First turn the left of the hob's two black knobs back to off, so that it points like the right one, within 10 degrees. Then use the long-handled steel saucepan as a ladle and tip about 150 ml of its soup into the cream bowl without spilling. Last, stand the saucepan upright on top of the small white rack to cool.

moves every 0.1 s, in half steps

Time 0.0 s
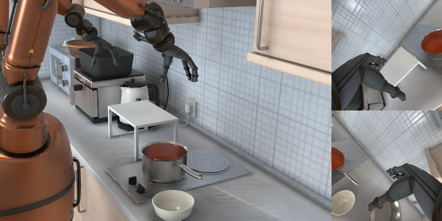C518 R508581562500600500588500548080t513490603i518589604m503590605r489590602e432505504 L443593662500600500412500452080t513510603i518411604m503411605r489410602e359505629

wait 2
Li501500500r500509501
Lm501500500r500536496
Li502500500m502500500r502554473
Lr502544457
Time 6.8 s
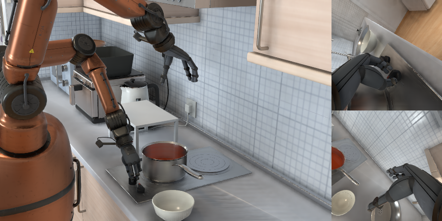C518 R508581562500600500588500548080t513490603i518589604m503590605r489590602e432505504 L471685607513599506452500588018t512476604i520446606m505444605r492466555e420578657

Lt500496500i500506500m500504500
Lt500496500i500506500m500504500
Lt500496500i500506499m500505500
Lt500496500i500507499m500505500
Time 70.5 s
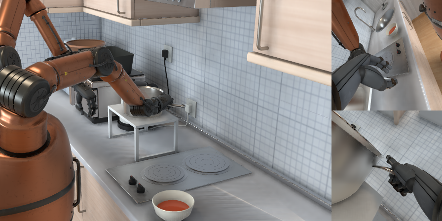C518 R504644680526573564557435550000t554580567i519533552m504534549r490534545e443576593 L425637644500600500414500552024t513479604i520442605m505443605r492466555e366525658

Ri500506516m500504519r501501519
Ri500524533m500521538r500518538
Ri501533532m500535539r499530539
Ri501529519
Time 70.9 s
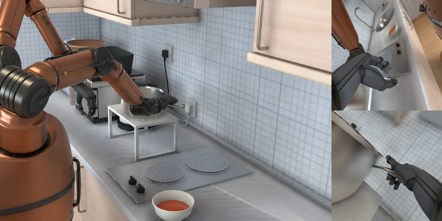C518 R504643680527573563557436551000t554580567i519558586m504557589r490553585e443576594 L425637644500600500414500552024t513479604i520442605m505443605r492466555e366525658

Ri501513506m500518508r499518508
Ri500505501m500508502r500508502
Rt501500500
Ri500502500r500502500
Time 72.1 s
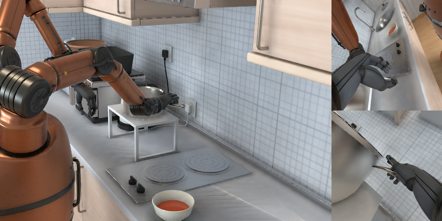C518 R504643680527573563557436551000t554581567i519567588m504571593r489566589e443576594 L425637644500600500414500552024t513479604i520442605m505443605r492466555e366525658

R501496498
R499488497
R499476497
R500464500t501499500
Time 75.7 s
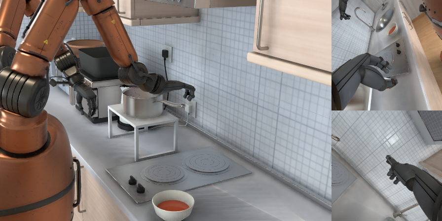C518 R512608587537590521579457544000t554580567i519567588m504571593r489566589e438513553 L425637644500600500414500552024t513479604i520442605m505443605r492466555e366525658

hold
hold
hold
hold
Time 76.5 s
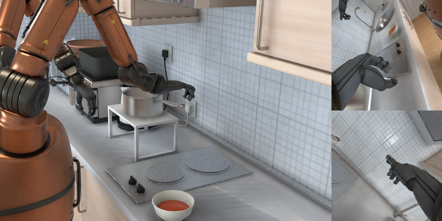C518 R512608587537590521579457544000t554580567i519567588m504571593r489566589e438513553 L425637644500600500414500552024t513479604i520442605m505443605r492466555e366525658

hold
hold
hold
hold
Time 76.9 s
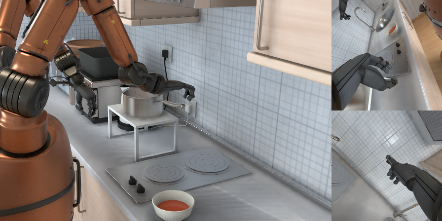C518 R512608587537590521579457544000t554580567i519567588m504571593r489566589e438513553 L425637644500600500414500552024t513479604i520442605m505443605r492466555e366525658

done
